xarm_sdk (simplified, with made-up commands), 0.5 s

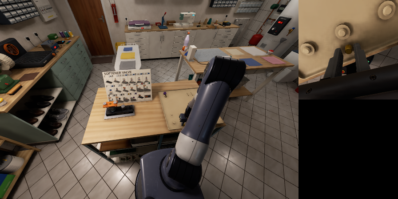R 349 -190 26, -1 1 -100, -18 -98 0, 24. Base. Head -8 49. Camera 18 141 754, 65 -10 -75, -15 -99 0
arm.set_servo_cartesian([349.1, -190.2, 25.8, -179.7, 0.4, -10.5])
arm.set_gripper_position(182)
base.move(0.0, 0.0, 0.0)
head.move(-8.4, 48.7)

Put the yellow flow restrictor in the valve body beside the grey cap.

arm.set_servo_cartesian([349.0, -189.7, 25.2, -179.7, 0.4, -10.4])
arm.set_gripper_position(0)
head.move(-8.5, 48.7)
